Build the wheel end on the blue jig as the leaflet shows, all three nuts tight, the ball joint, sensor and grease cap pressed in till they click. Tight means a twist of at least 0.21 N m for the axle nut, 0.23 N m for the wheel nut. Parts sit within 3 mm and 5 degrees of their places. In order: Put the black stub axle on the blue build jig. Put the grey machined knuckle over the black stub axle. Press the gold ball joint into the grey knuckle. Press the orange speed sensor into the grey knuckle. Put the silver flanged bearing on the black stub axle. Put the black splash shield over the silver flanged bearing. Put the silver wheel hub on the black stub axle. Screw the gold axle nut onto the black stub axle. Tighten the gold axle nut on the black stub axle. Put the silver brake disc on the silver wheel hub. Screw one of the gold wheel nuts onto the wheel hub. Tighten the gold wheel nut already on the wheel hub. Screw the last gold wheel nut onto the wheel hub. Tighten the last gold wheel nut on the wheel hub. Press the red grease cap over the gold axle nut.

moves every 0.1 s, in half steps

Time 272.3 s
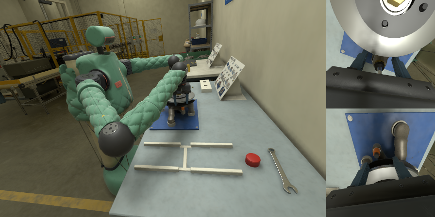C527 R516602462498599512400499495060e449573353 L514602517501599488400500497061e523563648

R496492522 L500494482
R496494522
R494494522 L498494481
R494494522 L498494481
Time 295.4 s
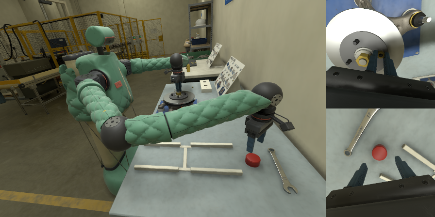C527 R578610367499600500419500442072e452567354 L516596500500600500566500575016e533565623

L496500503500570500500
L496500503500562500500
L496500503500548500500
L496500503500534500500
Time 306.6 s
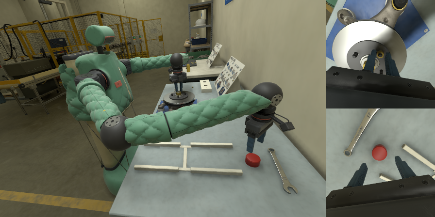C527 R578611367499600500419499442072e452567354 L516596501500600501594500535023e533559624

L499484502498488499500
L497490501498468499500
L497496501500444500500e502498496
L499498502500418500500
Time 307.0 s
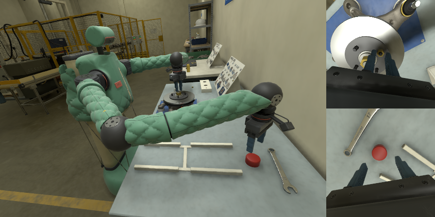C527 R578611367499600500419500442072e452567354 L516594500500600500578500563023e533558624

L499498502500404500500
L498496504500402500500e502494496
L496498503500402500500
L496498503500398500500
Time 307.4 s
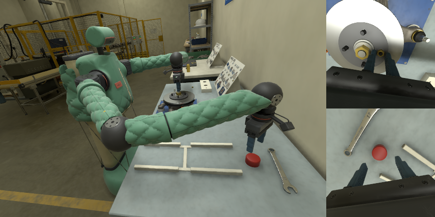C527 R578610367499600500419500442072e452568354 L517594500500600500515500599023e533556624

L497498501500400500500
L499496502500400500500e501494498
L499496502500400500500
L498498504501400498500
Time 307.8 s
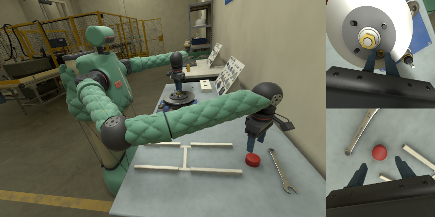C527 R578610367499600500419500442072e452567354 L517594500500600500444500583023e533554624

L498500504500398500500
L499496502500400500500e501496498
L499496502500402500500
L499496502500400500500
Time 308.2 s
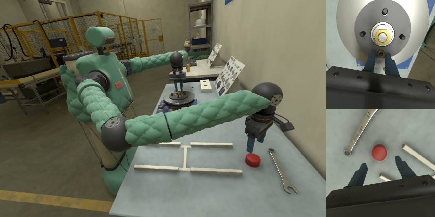C527 R578611367499600500419499442072e452568354 L517594500500600500402500521023e533552625

L498496504500402500500
L496498503500400500500e501494498
L497498501500398500500
L497498501500400500500
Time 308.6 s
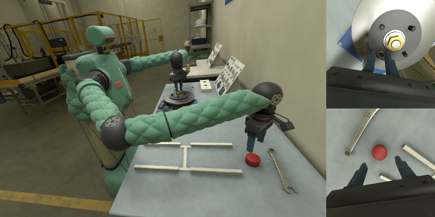C527 R578610367499600500419500442072e452567354 L517594501500600501414500449023e533550625

L496500503500402500500e501500498
L498498504500400500500
L498496504500398500500
L498496504500400500500e499492497
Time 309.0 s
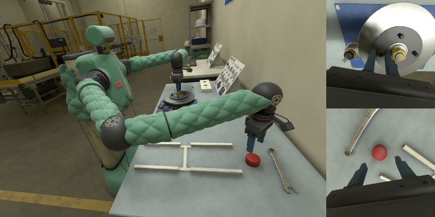C527 R578611367499600500419499442072e452567354 L517594501499600501473500404023e532549625

L499496502498402499500
L497496501498402499500
L497496501500400500500
L499498502500400500500e501492498
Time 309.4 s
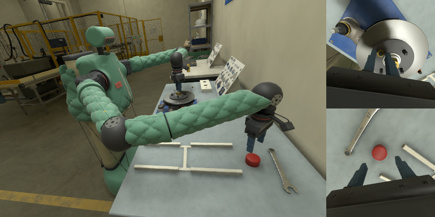C527 R578610367499600500419500442072e452568354 L516594501500600500545500411023e532546625

L499498502500414500500
L498496504500436500500
L498502504500460500500
L499508502
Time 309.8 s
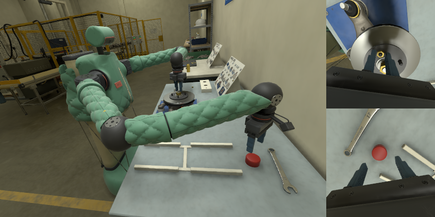C527 R578611367499600500419500442072e452567354 L516595501500600500577500437023e532544626

L497510501
hold
hold
L499496502500500500497
hold
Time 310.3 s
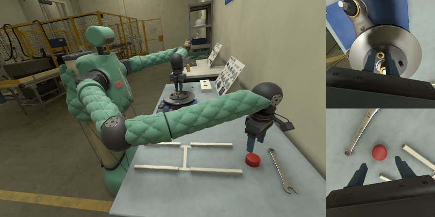C527 R578610367499600500419500442072e452567354 L516596501499600500577501437023e532545626

hold
L498498504498500499497
hold
L499498502500500500497
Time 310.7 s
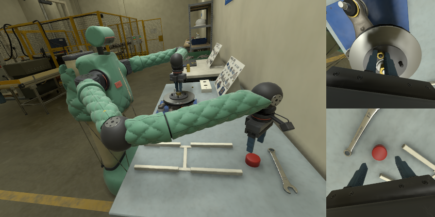C527 R578610367499600500419500442072e452567354 L516596501500600500577500437017e532545626

hold
L497498501500500500497
hold
L497498501500510500500
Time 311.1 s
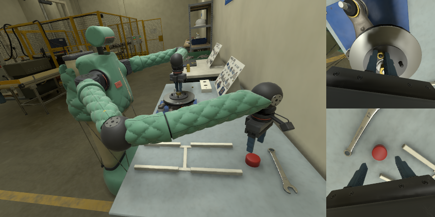C527 R578611367499600500419499442072e452567354 L516596501499600500577500436016e532545626

L497498501500526500500
L497498501500550500500
L497498501498578499500e502512496
L497498501498594499500
